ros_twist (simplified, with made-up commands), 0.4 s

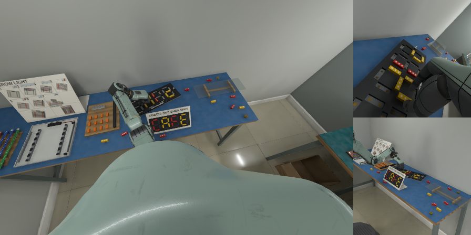R 723 74 59, 1 -3 -100, 25 -97 3, 12, tips 19 34 149, 21 78 150, 7 53 89, -13 49 80. Base. Camera 96 -18 799, 50 -14 -86, -26 -96 0

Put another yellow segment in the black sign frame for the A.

twist: {linear: {x: -0.055, y: 0.111, z: 0.088}, angular: {x: 0.01, y: 0.01, z: 0.49}}
gripper: {position: 0.012}
thumb: {thumb_x: 0.000, thumb_y: 0.000, thumb_z: 0.000}
index: {index_x: 0.000, index_y: 0.000, index_z: 0.000}
middle: {middle_x: 0.000, middle_y: 0.000, middle_z: 0.000}
ring: {ring_x: 0.000, ring_y: 0.000, ring_z: 0.000}
cmd_vel: {linear: {x: 0.000, y: 0.000}, angular: {z: 0.000}}
